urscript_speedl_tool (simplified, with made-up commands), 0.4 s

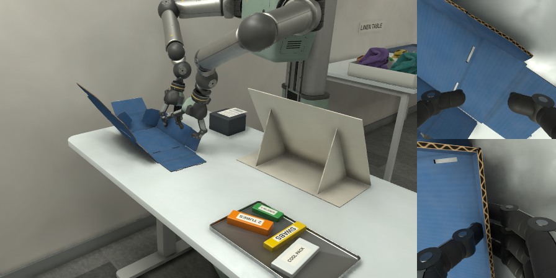R -162 571 1538, -25 95 -17, 80 31 52, 0, tips 0 -10 145, 23 5 146, 0 5 147, -23 5 147. L -71 528 1326, -30 93 19, 79 36 -50, 40, tips 0 30 129, 23 -102 130, 0 -28 131, -23 -101 130. Base. Camera 1361, 1 38 92, 100 -2 0

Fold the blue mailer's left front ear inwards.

right: speedl(in_tool([-0.003, -0.016, 0.005, 0.00, 0.05, 0.15]), a=5)
right: rq_move(255)
right: set_thumb([0.000, 0.000, 0.000])
right: set_index([0.000, 0.000, 0.000])
right: set_middle([0.000, 0.000, 0.000])
right: set_ring([0.000, 0.000, 0.000])
left: speedl(in_tool([0.007, 0.068, 0.023, 0.23, -0.08, -0.20]), a=5)
left: rq_move(174)
left: set_thumb([0.000, 0.000, 0.000])
left: set_index([0.000, 0.000, 0.000])
left: set_middle([0.000, 0.000, 0.000])
left: set_ring([0.000, 0.000, 0.000])
set_base([0.000, 0.000, 0.000])
